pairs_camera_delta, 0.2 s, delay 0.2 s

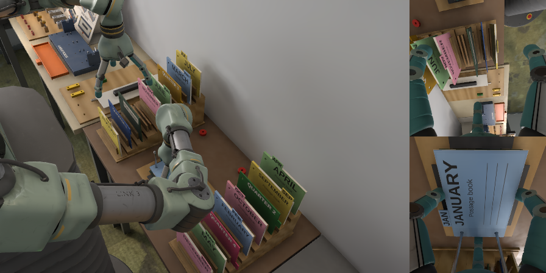R -92 114 1047, -5 68 74, -99 3 -10, 119, tips 0 -64 147, 58 37 146, -60 37 146. L -246 -168 983, -5 68 73, -57 58 -58, 142, tips 0 85 145, 73 -42 145, -73 -42 145. Base. Camera 870, 5 -68 -73

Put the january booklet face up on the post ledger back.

R: position x=-1 y=+3 z=+3 rotation rx=+0.1 ry=+0.1 rz=+0.0 grip=-15 thumb thumb_x=+0 thumb_y=+5 thumb_z=+0 index index_x=-3 index_y=-4 index_z=+1 middle middle_x=+0 middle_y=-1 middle_z=+0 | L: position x=+0 y=+0 z=+0 thumb thumb_x=+0 thumb_y=+0 thumb_z=+0 index index_x=+0 index_y=+0 index_z=+0 middle middle_x=+0 middle_y=+0 middle_z=+0 | base forward=+0 left=+0 turn_left=+0.0
